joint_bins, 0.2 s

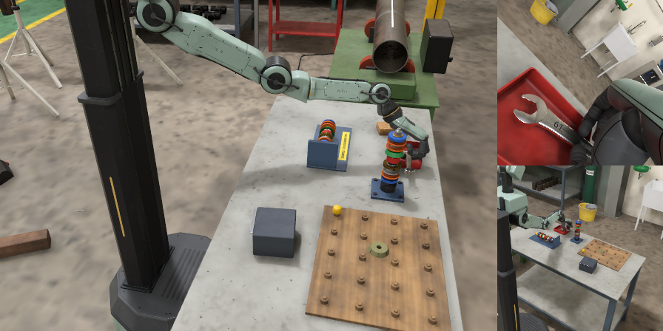R joints -13 53 32 -24 -50 19, 881 117 16, 4 -22 -98, 100 -2 4, 6, tips 22 37 129, 24 72 131, 8 53 90, -13 48 80. Torso joints 672. Base. Camera 674 -1280 894, -21 80 -56, 97 24 -2

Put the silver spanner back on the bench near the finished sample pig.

128 128 128 128 128 128 6 128 128 127 128 126 127 128 128 125 128 128 125 128 128 128 128
